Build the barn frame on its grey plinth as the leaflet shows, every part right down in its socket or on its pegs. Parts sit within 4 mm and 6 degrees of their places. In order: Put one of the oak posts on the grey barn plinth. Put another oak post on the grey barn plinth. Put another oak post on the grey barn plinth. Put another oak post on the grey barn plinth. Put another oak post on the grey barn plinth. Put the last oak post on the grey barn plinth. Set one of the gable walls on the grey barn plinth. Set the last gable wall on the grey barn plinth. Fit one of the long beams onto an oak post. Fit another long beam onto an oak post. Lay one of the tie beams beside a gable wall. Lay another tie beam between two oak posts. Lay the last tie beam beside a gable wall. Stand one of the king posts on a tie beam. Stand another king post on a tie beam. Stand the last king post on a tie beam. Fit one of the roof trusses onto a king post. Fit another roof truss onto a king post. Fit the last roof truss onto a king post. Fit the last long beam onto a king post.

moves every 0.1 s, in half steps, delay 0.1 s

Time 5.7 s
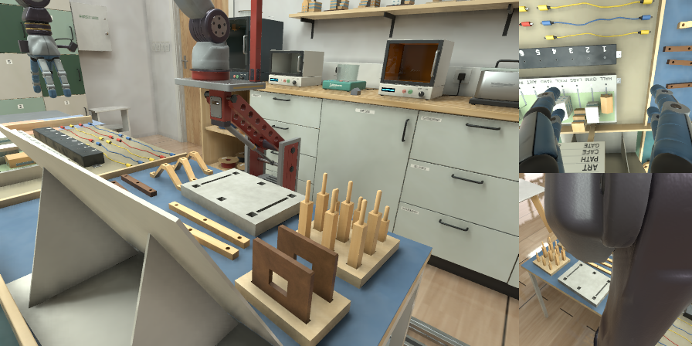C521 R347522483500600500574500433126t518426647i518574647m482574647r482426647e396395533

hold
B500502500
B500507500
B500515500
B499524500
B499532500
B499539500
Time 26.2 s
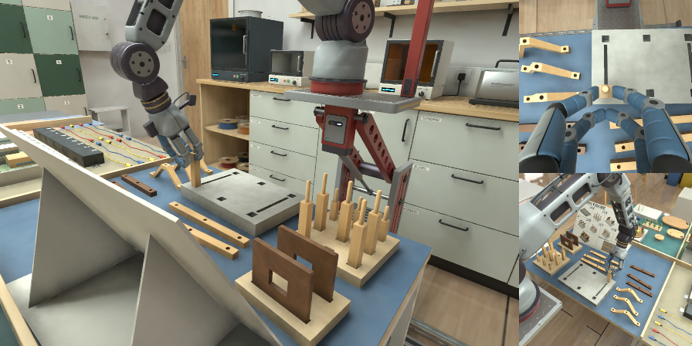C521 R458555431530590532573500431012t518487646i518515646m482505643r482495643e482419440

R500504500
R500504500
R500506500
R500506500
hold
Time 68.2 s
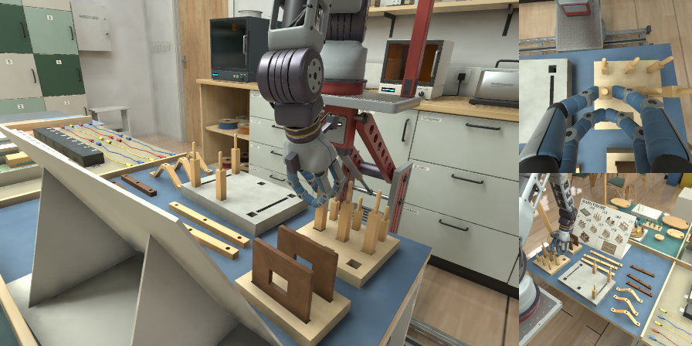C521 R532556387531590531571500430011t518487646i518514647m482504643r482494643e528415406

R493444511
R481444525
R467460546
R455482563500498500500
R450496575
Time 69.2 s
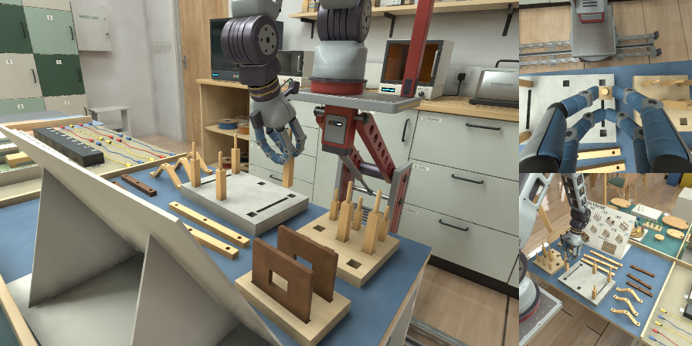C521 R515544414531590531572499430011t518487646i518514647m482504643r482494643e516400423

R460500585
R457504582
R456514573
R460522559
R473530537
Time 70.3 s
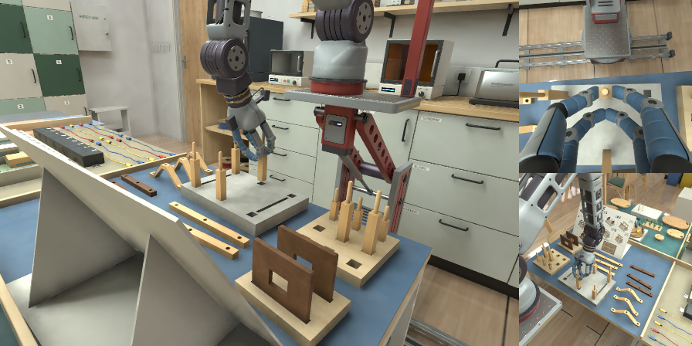C521 R502552438530590532572500431011t518487646i518514647m482504643r482494643e500403434

R500500500500502500500
R499500498
R497502500
R500504500
R500506500
R500506500
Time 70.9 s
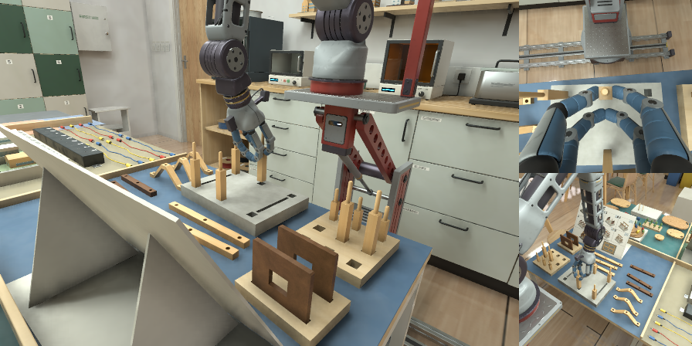C521 R502552438530590531572500430011t518487646i518514647m482504643r482494643e499404434

hold
R500504500
R500504500
R500506500
R500504500
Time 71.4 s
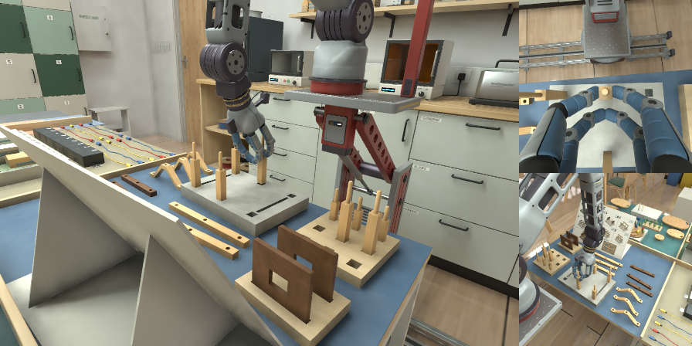C521 R502553438530590531572500430011t518487646i518514647m482504643r482494643e498405434

R500504500
R500504500
R500506500
R500506500
R500504500
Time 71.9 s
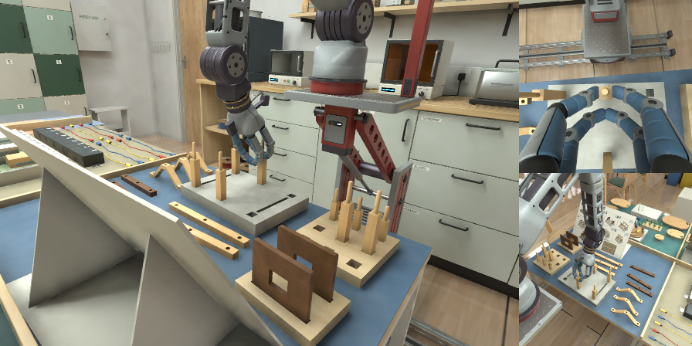C521 R502555438530590531572500430011t518487646i518514647m482504643r482494643e498406433

R500504500
R500504500
R500504500
R500504500
R500504500
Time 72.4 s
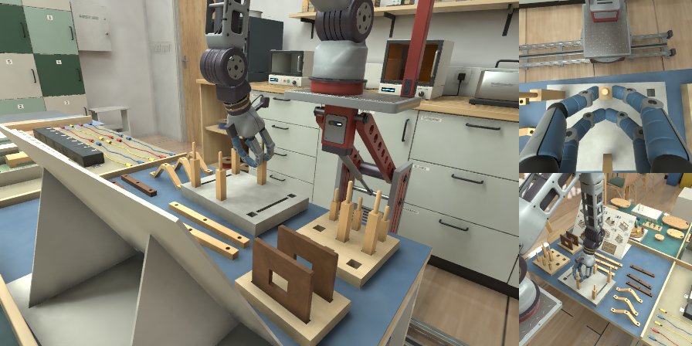C521 R502556438530590531572500430011t518487646i518514647m482504643r482494643e497407433

R498506501
R498506501
R500506500
R500504500
R499504498
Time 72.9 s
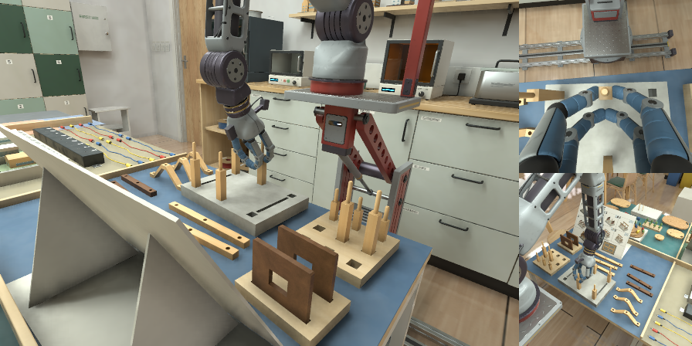C521 R502557438530590531572500430011t518487646i518514647m482504643r482494643e497408432

R499504498
R500506500
R500506500
R502506499
R502504499
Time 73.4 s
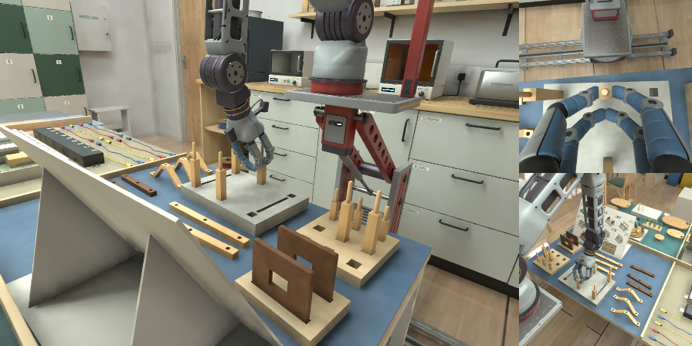C521 R501559438530590531572500430011t518487646i518514647m482504643r482494643e496409432

R500504500
R498504501
hold
R500506500
R500500500
hold
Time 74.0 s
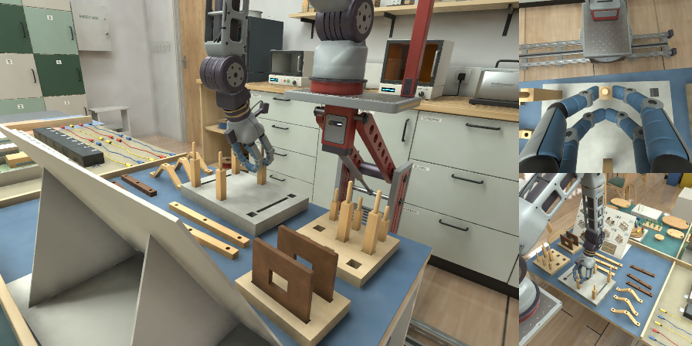C521 R502559438531590532572500430011t518487646i518515646m482504643r482494643e496410431

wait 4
Rt500515493i500477490m500484492r500516492
Rt500504498i500494498m500496498r500504498
Rt500499500i500501500m500501500r500499500
hold
Rt500499500
Ri500500499m500500499r500500499
Rt500497500i500503500m500503500r500497500
Rt500494499i500506499m500510501r500491501
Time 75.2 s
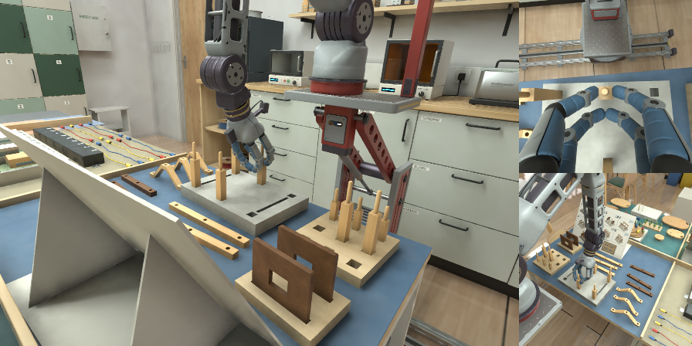C521 R501559438530590531572500430017t518484647i518517647m482507644r482492644e496410431

Rt500494500i500505500m500511502r500490502
Rt500497500i500502500m500510502r500491502
Rm500506502r500494502
Ri500499500m500504501
Rt500501500m500502501
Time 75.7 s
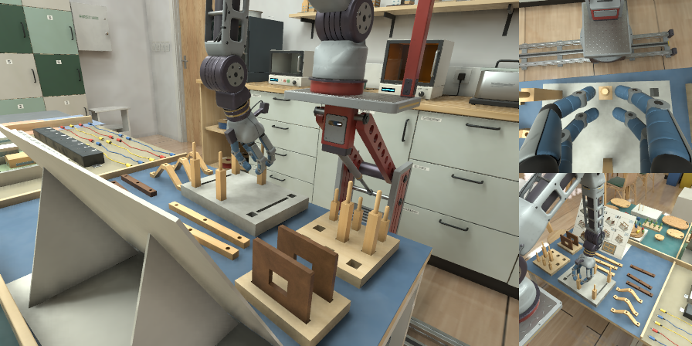C521 R501559438530590531572500430026t518479646i518521647m482519646r482481646e496410431

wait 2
R502476499
R500452497
R499426498
R499414498
R506414495
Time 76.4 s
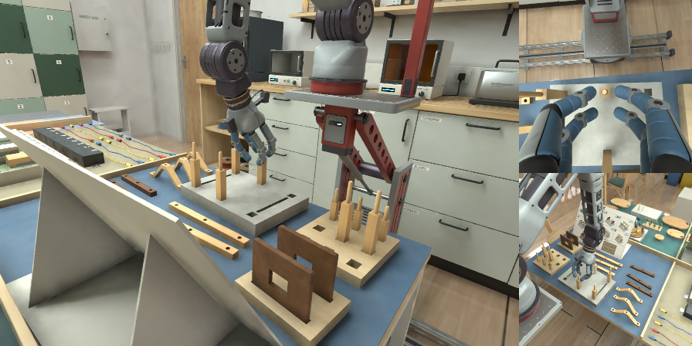C521 R501551438530590531572500430025t518480646i518521646m482520647r482480647e500402435

R512428483
R526452465
R536472446
R547490430
R549496423
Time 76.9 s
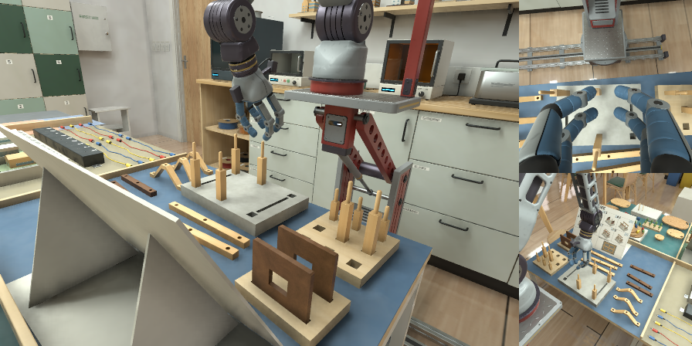C521 R506535431530590531572500430025t518480646i518521646m482520647r482480647e512391438

R551500419
R551500419499502498500
R551500419
R549498420
R552500421
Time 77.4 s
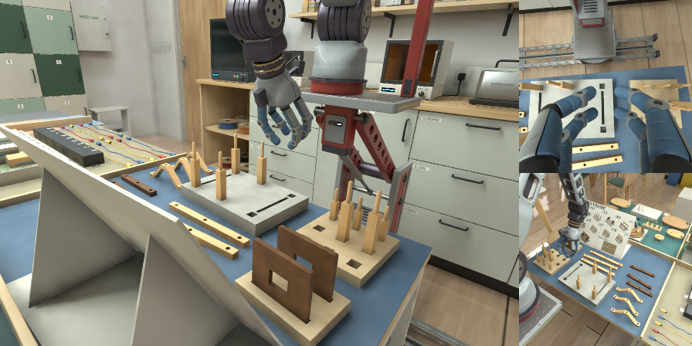C521 R519534411530590531572500430025t518480646i518521646m482520647r482480647e522393427

R553502422
R552502421
R550502418
R548504422
R544510427
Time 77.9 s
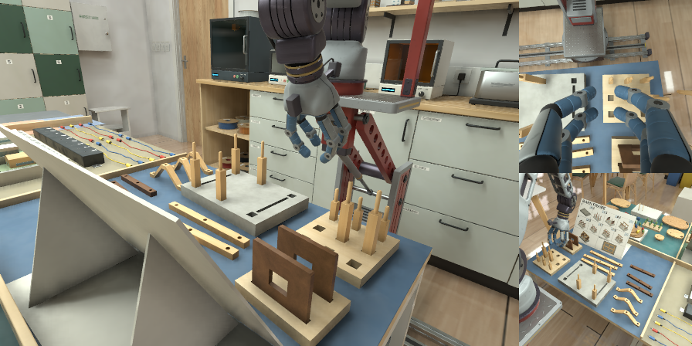C521 R533534390530590531572500430025t518480646i518521646m482520647r482480647e532398418

R537526443
R526546459
R514568479
R505578491
R499568498
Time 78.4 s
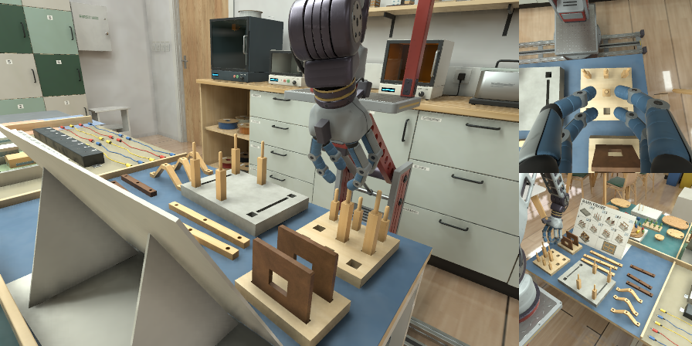C521 R541543377531590531571500430025t518480646i518521646m482520647r482480647e537408408

R498548501
R498524501
hold
R499500498500500500500
hold
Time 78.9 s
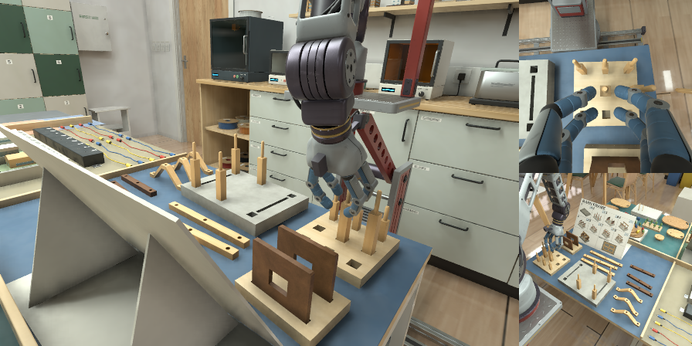C521 R541554377531590531571500430025t518480646i518521646m482520647r482480647e535416403

hold
hold
R501504502
R501506502
R501510502
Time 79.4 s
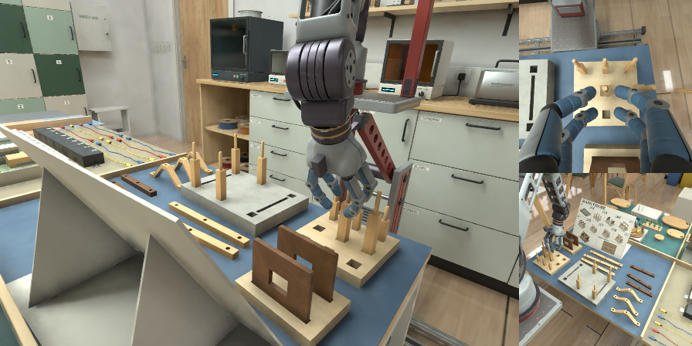C521 R541554377531590531571500430025t518480646i518521646m482520647r482480647e535416403

R501510502
R501512502
R501512502
R501514502
R501512502
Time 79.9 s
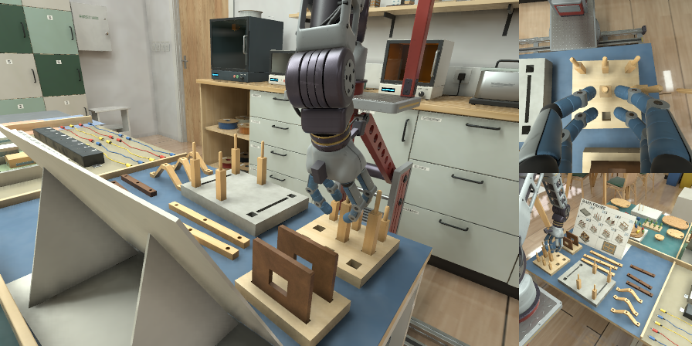C521 R541557377531590531571500430025t518480646i518521646m482520647r482480647e535418402

R501512502
R501510502
R501508502
R500506500
hold
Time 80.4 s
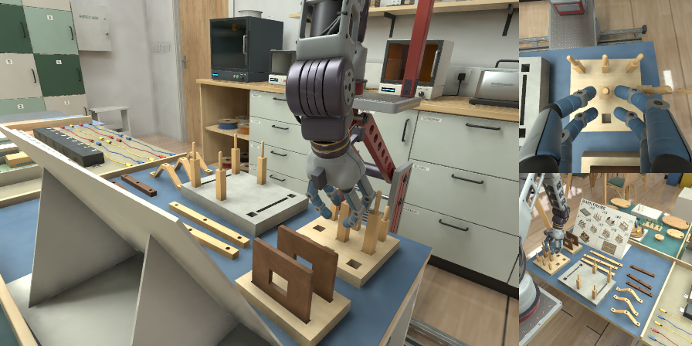C521 R542560377531590531571500430025t518480646i518521646m482520647r482480647e535420401

R500500500
hold
hold
Rt500503500i500497500m500497500r500503500
Rt500504500i500495500m500495500r500505500
Rt500504500m500495500
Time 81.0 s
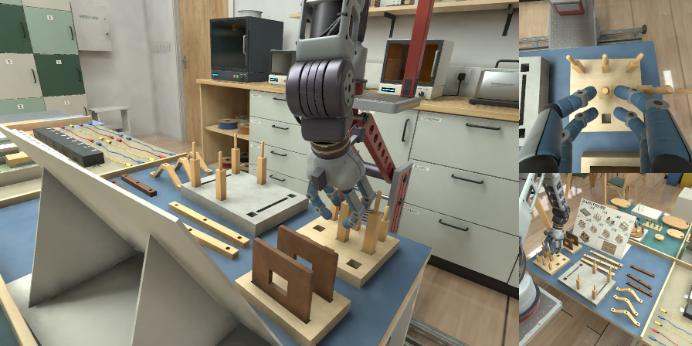C521 R542560377531590531571500430023t518481646i518520646m482519647r482481647e535420401

Rt500504500i500495500m500495500r500505500
Rt500504500i500495500m500495500r500505500
Rt500499500i500499500m500495500r500505500
Rt500504499i500493498m500494498r500506498
Rt500514494i500479490m500481491r500519491
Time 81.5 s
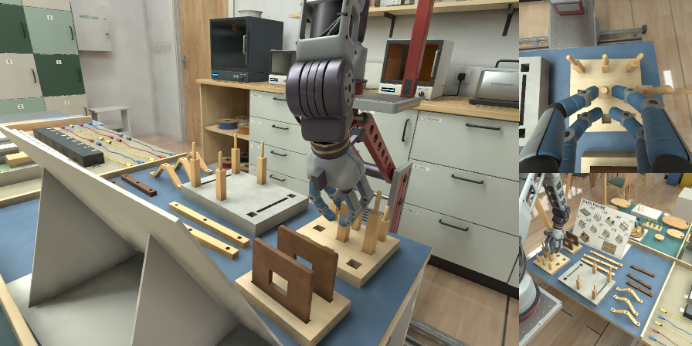C521 R542560377531590531571500430016t518484647i518516647m482512647r482488647e535420401

Rt500524488i500467482m500470482r500529482
Rt500526486i500464478m500471480r500529480
Rt500527486i500463478m500472481r500528481
Rt500526486r500528482
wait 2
R500498500
R500494500
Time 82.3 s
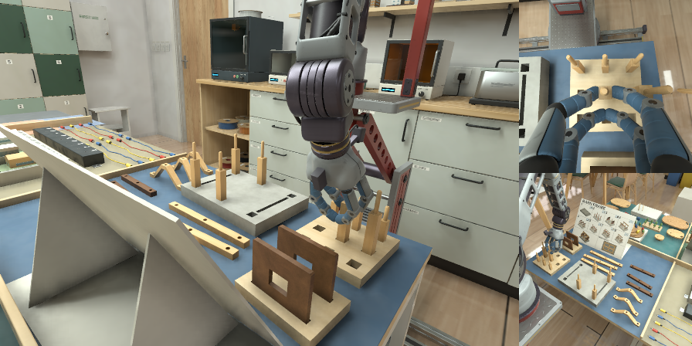C521 R542560377531590531571500430011t518487646i518514646m482505643r482495643e535420401

R500490500
R501486502
R501484502
R502478499
R502464499
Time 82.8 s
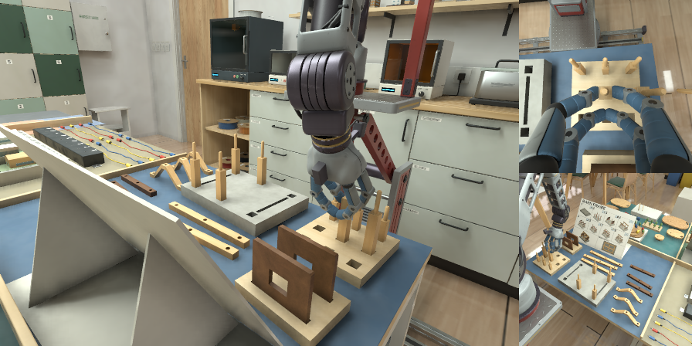C521 R542557378531590531571500430011t518487646i518514646m482505643r482495643e535418402

R500450500
R490446510
R477452523
R459468542500498500500
R446486558
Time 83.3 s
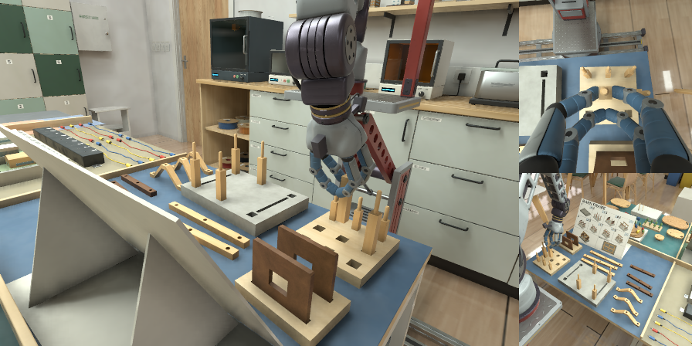C521 R540546380531590531571500430011t518487646i518514646m482505643r482495643e535409408

R441498567
R444502572502498499500
R458502579
R470500585
R480500587
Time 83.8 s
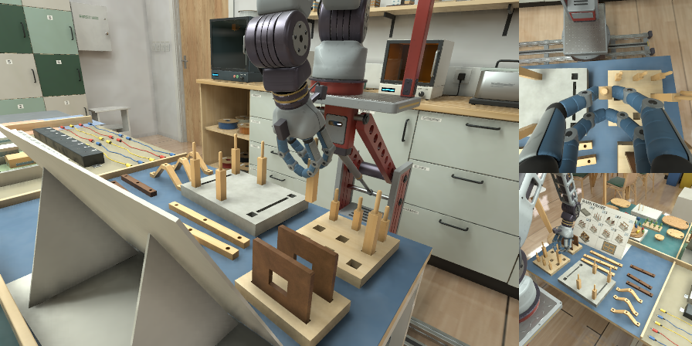C521 R526545397531590531572499431011t518487646i518514646m482505643r482495643e525404415

R484502586
R483512579501500502500
R482524568
R487532541
R495530517
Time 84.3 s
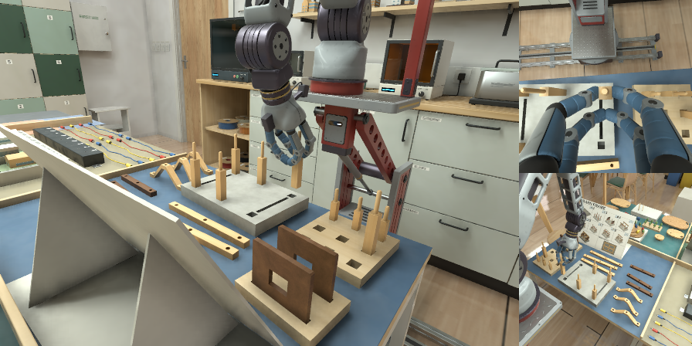C521 R521547418530590532572500431011t518487646i518514646m482505643r482495643e517401422

R500520503
hold
hold
hold
R499500498
R497502500498502501500
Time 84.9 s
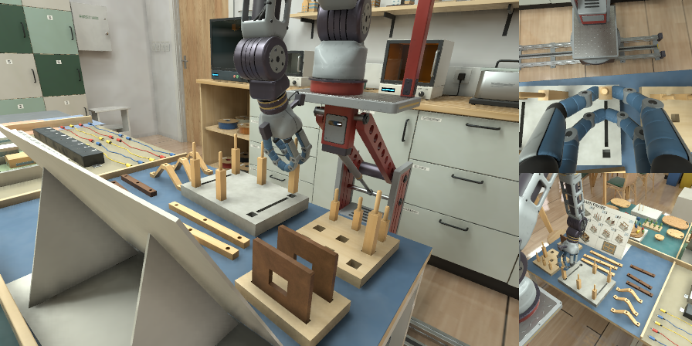C521 R521551420530590532572500431011t518487646i518514646m482505643r482495643e515404421

R496504501
hold
R499504498
R500504500
R500506500
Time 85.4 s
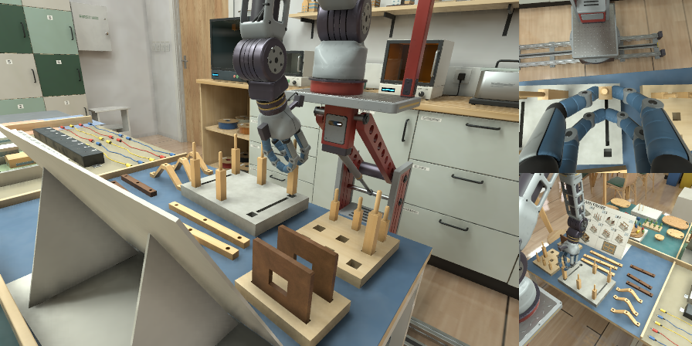C521 R520552420530590531572500430011t518487646i518514646m482505643r482495643e515404421

hold
R500504500
R500504500
R500504500
R500504500
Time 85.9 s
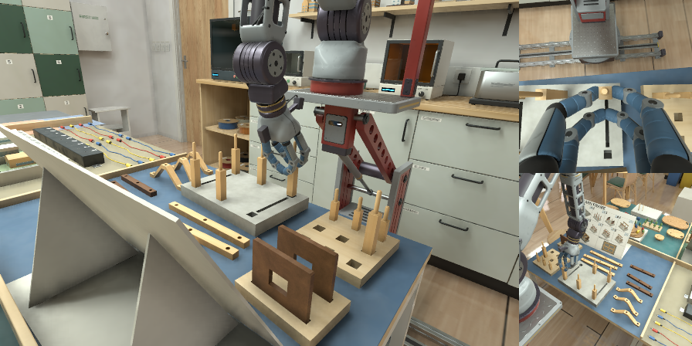C521 R520553420530590531572500430011t518487646i518514646m482505643r482495643e514405420

R500504500
R500506500
R500506500
R500506500
R500504500
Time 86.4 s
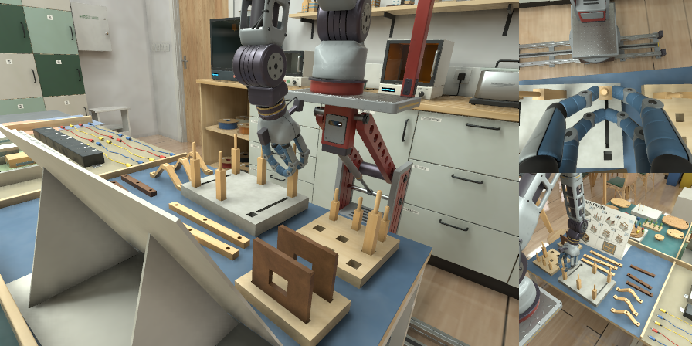C521 R520555420530590531572500430011t518487646i518514646m482505643r482495643e514406420

R502504499
R502504499
R500506500
hold
R500506500
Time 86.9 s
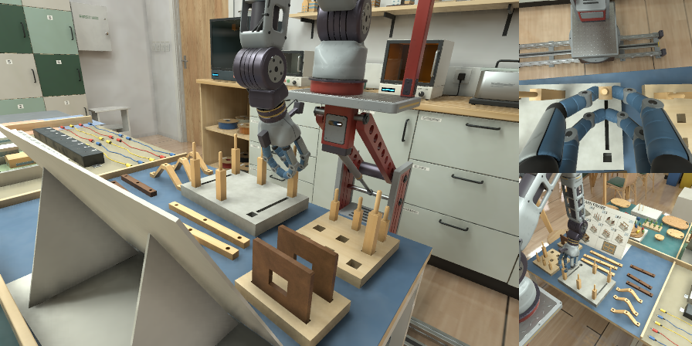C521 R520556420530590531572500430011t518487646i518514646m482505643r482495643e513407419

R500506500
hold
R498504501
R498506501
R498506501
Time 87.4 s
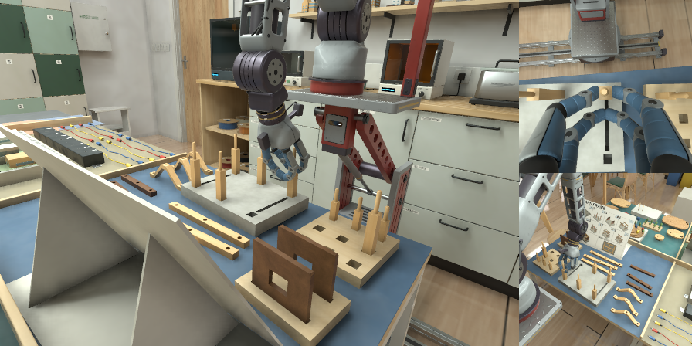C521 R520557420530590531572500430011t518487646i518514646m482505643r482495643e513408418

R500504500
R500504500
R500506500
R500506500
R500504500
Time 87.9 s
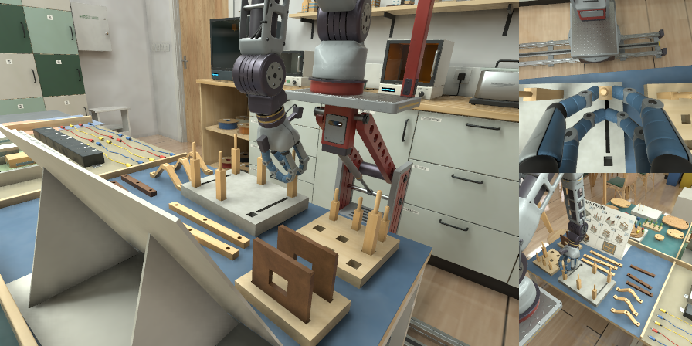C521 R520559420530590531572500430011t518487646i518514646m482505643r482495643e512409418

R500504500
R500506500
R500500500
hold
hold
hold
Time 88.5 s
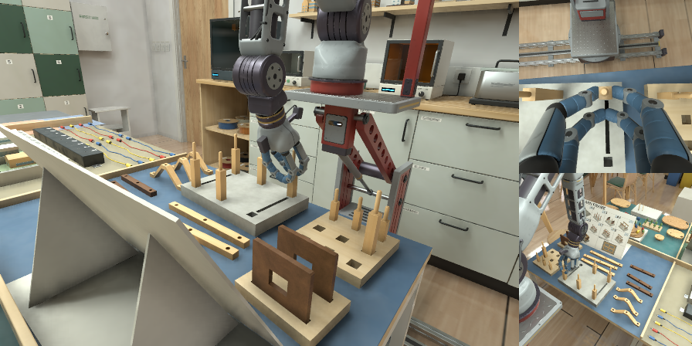C521 R520559420530590531572500430011t518487646i518514646m482505643r482495643e512410418

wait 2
Rt500522489i500468482m500476485r500524485
Rt500509496i500485494m500489495r500511495
Rt500499500i500500501m500500501r500500501
Ri500501500m500501500r500499500
hold
Rt500500499i500500499m500500499r500500499
Rt500498499i500501499m500501499r500499499
Rt500493500i500505500m500508501r500492501
Rt500491501i500507500m500512502r500489502
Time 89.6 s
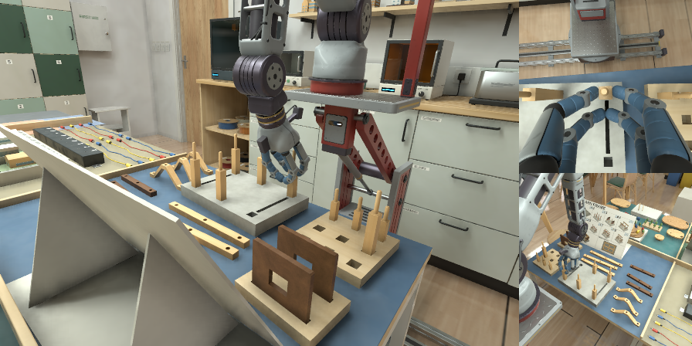C521 R520559420530590531572500430017t518484645i518517646m482507644r482493644e512410418

Rt500494501i500505500m500512502r500488502
Rt500499501i500502500m500508502r500491502
Rm500505501
hold
hold
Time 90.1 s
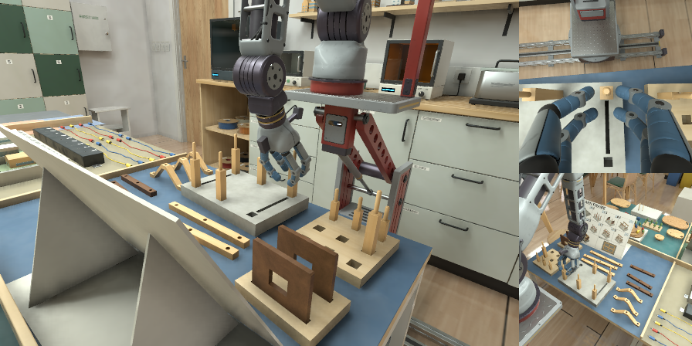C521 R520559420530590531572500430029t518478647i518522646m482521646r482479646e512410418

R500478503
R500452503
R498428501
R498420497
R502420493
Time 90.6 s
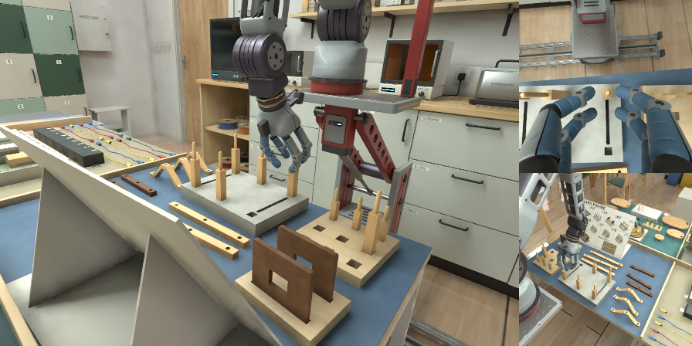C521 R520548420530590531572500430028t518478647i518522646m482521646r482479646e515403422

R512428486
R524448466
R534468446
R541488429
R546496423
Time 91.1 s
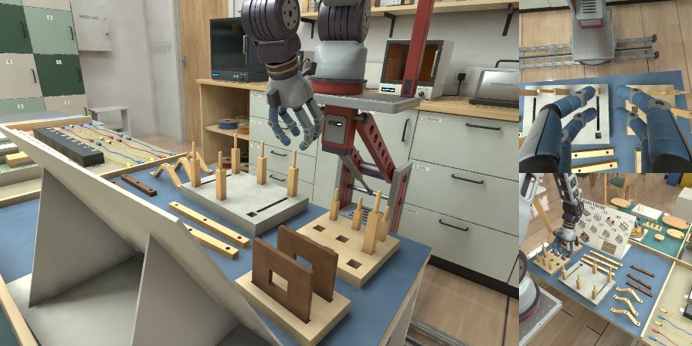C521 R525534412530590531572500431028t518478647i518522646m482521646r482479646e524392428

R548502419
R548502419
R548502419
R548500419
R549500420
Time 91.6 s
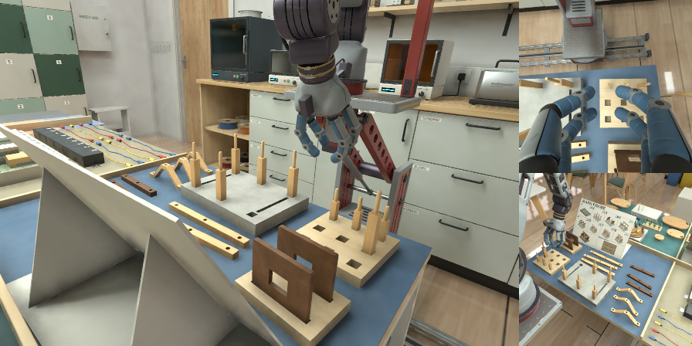C521 R538534391530590531572500431028t518478647i518522646m482521646r482479646e534396418

R548502422
R546504423
R542510427
R534526443
R523546461
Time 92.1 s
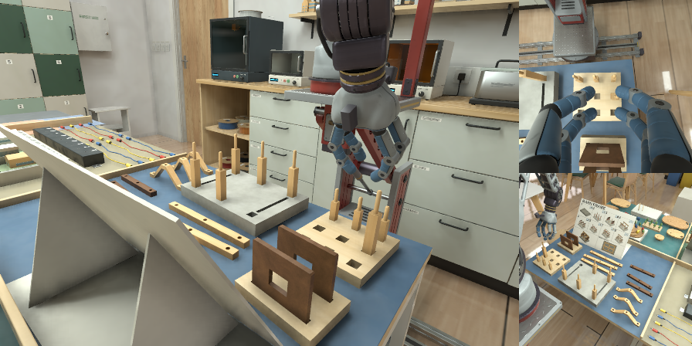C521 R549536371530590531572500431028t518478647i518522646m482521646r482479646e542404410

R512566480
R505578493
R500568500
R498546501
R497522500500502500500
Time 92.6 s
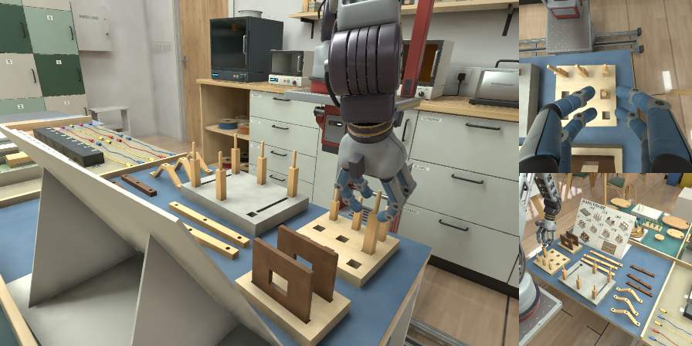C521 R552552368530590531572500431028t518478647i518522646m482521646r482479646e543417401

R498510501
hold
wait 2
R500502500
R500506500
R499510498
